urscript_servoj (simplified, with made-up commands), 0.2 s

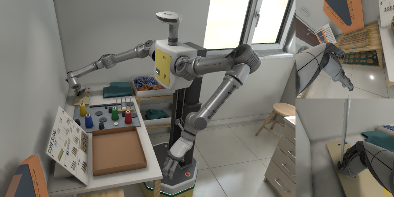R joints 53 47 -59 34 -140 89 -22, 641 -615 40, 25 -39 -89, -83 -55 0, 18, tips 15 31 134, 25 69 136, 6 60 134, -11 47 60. L joints 35 122 -78 111 -113 15 -125, 378 619 213, 0 0 -100, -92 -40 0, 104, tips 9 10 133, 25 -112 135, 6 -113 135, -11 -113 131. Torso joints 770. Base. Camera 784 1188 948, -37 -79 -49, -91 42 2
right: servoj([0.9236, 0.8207, -1.0283, 0.6015, -2.4506, 1.5572, -0.3833])
right: rq_move(212)
right: set_thumb([0.015, 0.031, 0.134])
right: set_index([0.025, 0.069, 0.136])
right: set_middle([0.006, 0.060, 0.134])
right: set_ring([-0.011, 0.047, 0.060])
left: servoj([0.6139, 2.1241, -1.3527, 1.9403, -1.9651, 0.2580, -2.1745])
left: rq_move(0)
left: set_thumb([0.009, 0.010, 0.133])
left: set_index([0.025, -0.112, 0.135])
left: set_middle([0.006, -0.113, 0.135])
left: set_ring([-0.011, -0.113, 0.131])
set_torso([0.770])
set_base([0.000, 0.000, 0.0000])

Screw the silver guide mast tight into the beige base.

right: servoj([0.8837, 0.9002, -1.0566, 0.7659, -2.4541, 1.5035, -0.4133])
right: rq_move(209)
right: set_thumb([0.015, 0.030, 0.134])
right: set_index([0.025, 0.070, 0.136])
right: set_middle([0.006, 0.061, 0.134])
right: set_ring([-0.011, 0.046, 0.060])
left: servoj([0.6157, 2.1242, -1.3522, 1.9424, -1.9686, 0.2610, -2.1708])
set_base([0.000, 0.000, -0.0004])
